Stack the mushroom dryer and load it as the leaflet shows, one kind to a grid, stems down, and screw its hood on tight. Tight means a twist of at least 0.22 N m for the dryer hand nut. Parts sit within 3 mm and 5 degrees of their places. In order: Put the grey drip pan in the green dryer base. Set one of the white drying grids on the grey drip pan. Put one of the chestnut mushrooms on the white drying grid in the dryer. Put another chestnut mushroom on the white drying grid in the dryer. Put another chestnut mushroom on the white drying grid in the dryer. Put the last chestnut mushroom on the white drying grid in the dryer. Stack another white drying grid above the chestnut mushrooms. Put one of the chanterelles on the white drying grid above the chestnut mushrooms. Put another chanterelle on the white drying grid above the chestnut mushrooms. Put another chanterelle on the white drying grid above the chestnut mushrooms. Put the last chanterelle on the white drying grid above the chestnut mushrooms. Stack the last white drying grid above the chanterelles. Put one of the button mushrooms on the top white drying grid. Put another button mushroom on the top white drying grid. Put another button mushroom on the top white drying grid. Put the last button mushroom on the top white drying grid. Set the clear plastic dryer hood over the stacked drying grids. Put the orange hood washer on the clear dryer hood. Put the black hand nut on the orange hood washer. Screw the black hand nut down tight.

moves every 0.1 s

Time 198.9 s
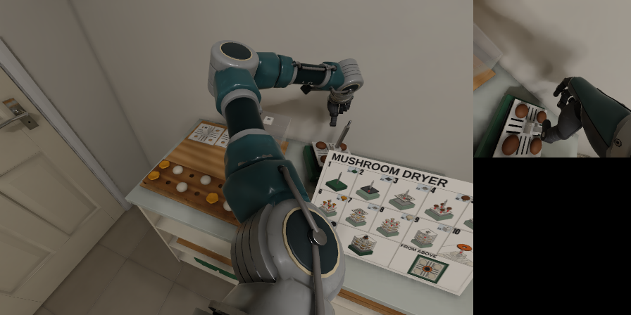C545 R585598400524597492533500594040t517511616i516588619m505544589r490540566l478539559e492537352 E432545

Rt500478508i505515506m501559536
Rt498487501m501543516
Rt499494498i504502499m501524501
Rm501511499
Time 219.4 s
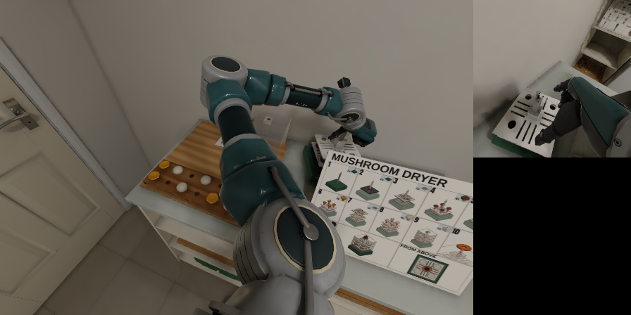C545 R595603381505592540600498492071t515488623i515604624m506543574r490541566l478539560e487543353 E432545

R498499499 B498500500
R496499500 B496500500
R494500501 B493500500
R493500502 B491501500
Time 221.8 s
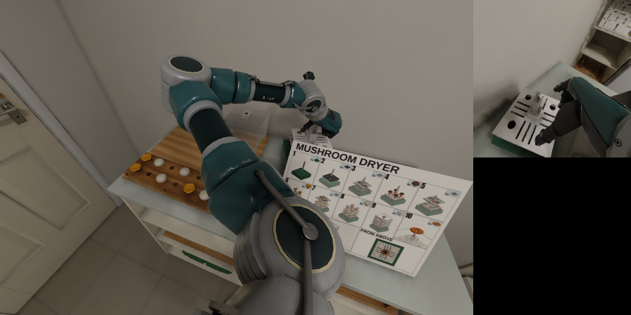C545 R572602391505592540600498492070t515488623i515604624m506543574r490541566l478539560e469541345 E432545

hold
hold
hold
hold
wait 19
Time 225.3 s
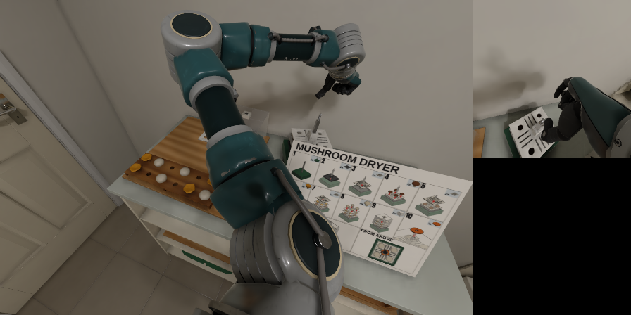C545 R570571399493594534584487553031t515516608i516578612m506544574r490540566l479539560e476525343 E432545

R487502496498481497500t500500499i500499495m500499500r500501500l500501500
R483506495498481497500t501502499i500501501
R479510494499480496500t500497499i500503499r500500501l500500501
R476512493499480496500t500498500i500501498
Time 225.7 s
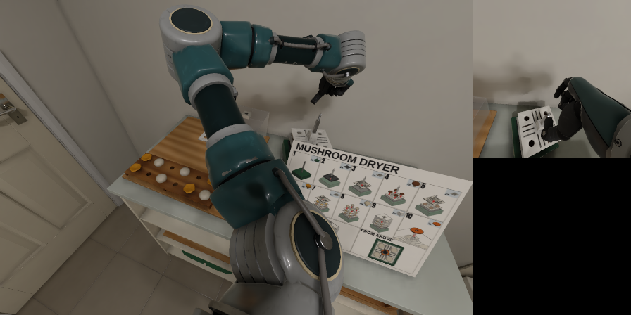C545 R563574397489595529565484574029t516517607i516577609m506543574r490541566l479540559e476523342 E432545

R472514493498481496500
R470516493498481497500
R468519492498481497500
R466520491499480497500
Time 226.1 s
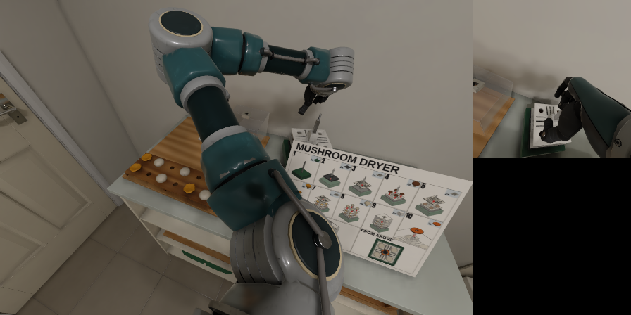C545 R550581394488596523543484589030t516516607i516578607m506543574r490540566l478540559e472524341 E432545

R465520491499480497500
R464521491498481496500
R462523491498481496500
R461524490498481497500e487505494
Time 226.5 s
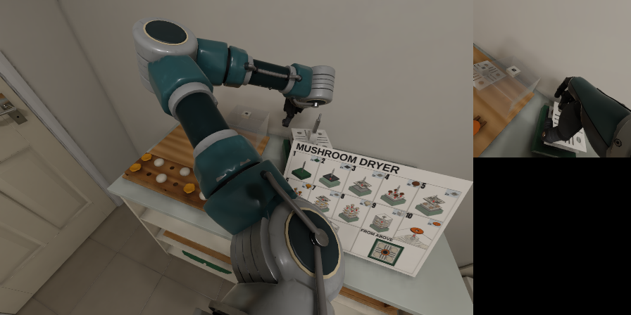C545 R535590391488598518516484597030t516516607i516578607m506543574r490540566l478540559e465526338 E432545

R461524489498481497500e486505493
R461525489498481497500e485508493
R460526489498480496500e484511493
R459527488498480497500
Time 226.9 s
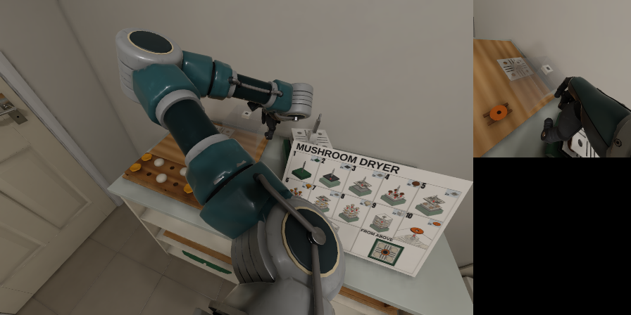C545 R518601387489599512488487598030t516516607i516578607m506543574r490540566l478540559e459529335 E432545

R459528487499481497500
R459529486499481497500
R459529485498481497500
R459529485498480496500
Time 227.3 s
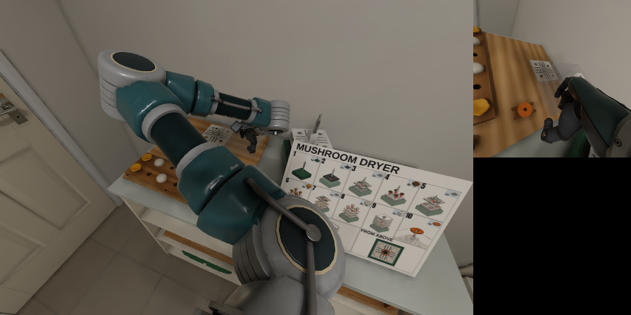C545 R504612382491599507465490593030t516516607i516578607m506543574r490540566l478540559e451535330 E432545

R460529483498481496500
R460530481499481497500e482516485
R461530479499481497500e483516484
R463530477498481497500e483518483
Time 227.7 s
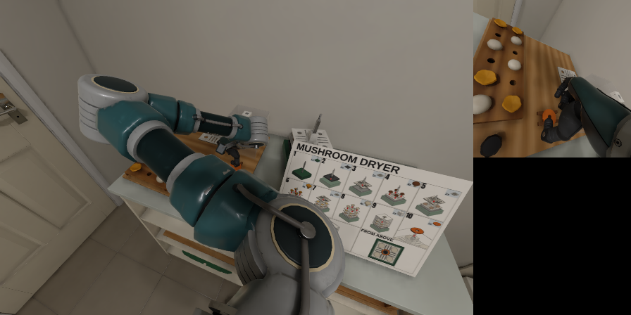C545 R485626374496600503438495578030t516516607i516578607m506543574r490540566l478540559e443542323 E432545

R465529475498481496500e483519481
R469526473499483497500
R478519477499487498500
R487512483499492499500
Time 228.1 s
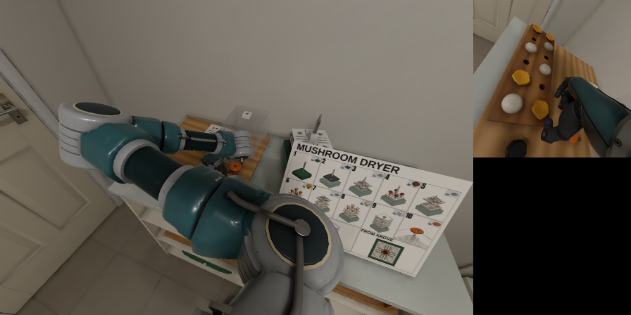C545 R475636365500600500423500563030t516516607i516578607m506543574r490540566l478540559e436549315 E432545

R495505492499496499500
R499501497
hold
hold
R500502498
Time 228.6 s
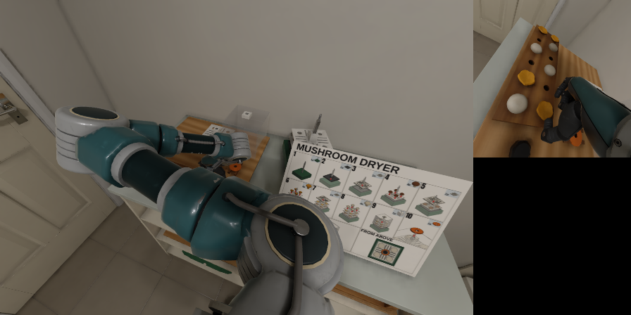C545 R474637363500600499421501562030t516516607i516578607m506543574r490540566l478540559e435550314 E432545

R500506498
R500511499501500501500
R501515500
R501518499e504512507
